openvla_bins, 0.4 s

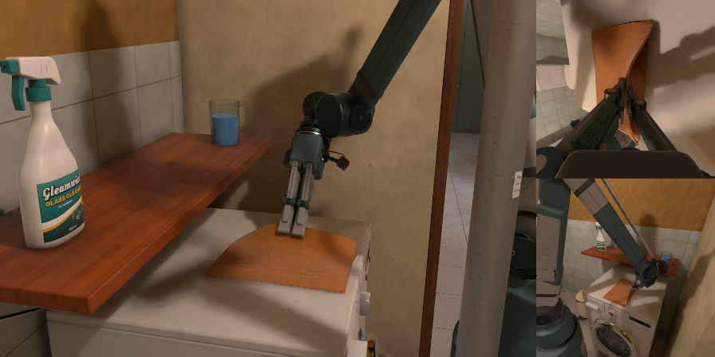R 56 110 1229, -23 93 -29, 20 34 92, 3. Camera 1371, -1 -96 -29

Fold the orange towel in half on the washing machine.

131 136 142 127 128 129 0
